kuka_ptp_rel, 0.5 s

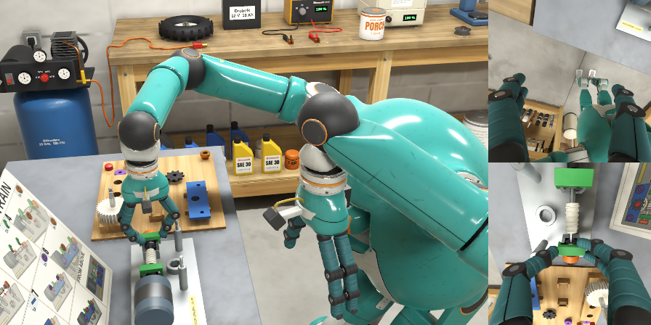R joints 130 56 -89 89 109 -87 69, 544 -110 73, 0 0 -100, 99 -17 1, 32, tips 0 -25 144, 12 19 145, -12 29 147. L joints 136 89 -69 111 -57 111 -30, 394 266 228, 0 0 -100, 0 -100 0, 126, tips 0 75 145, 12 -74 147, -12 -74 147. Torso joints 382. Base. Camera 716 741 742, -35 -79 -51, -91 41 -1

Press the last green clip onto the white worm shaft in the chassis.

R: PTP_REL {A1 -0.63, A2 -0.03, A3 -0.07, A4 0.43, A5 -0.63, A6 0.62, A7 0.28}
R: GRIP(16.6)
R: SET_middle({middle_x 0.0, middle_y -1.5, middle_z -1.0})
L: PTP_REL {A1 -0.01, A2 -0.05, A3 -0.01, A4 -0.09, A5 -0.04, A6 0.02, A7 -0.04}
